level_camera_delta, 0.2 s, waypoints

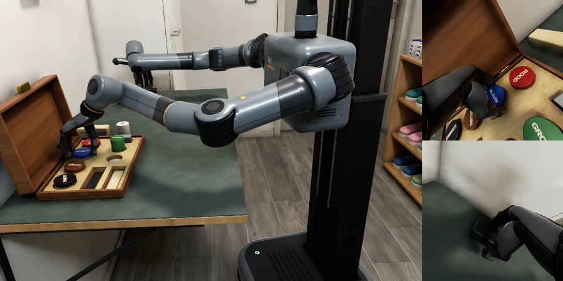R -338 461 1618, 0 100 0, 6 0 100, 54, tips 17 12 124, 27 82 125, 6 82 125, -16 82 121. L -404 458 972, 0 100 0, 100 0 -7, 50, tips 17 -14 124, 27 -81 125, 6 -80 125, -15 -74 121. Base. Camera 1296, -2 41 91, 100 4 0

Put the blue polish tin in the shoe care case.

R500500500500500500501t500500500i500499500m500499500r500500500 L502499500500500500499t500501500i500499500m500499500r500499500 B500500500
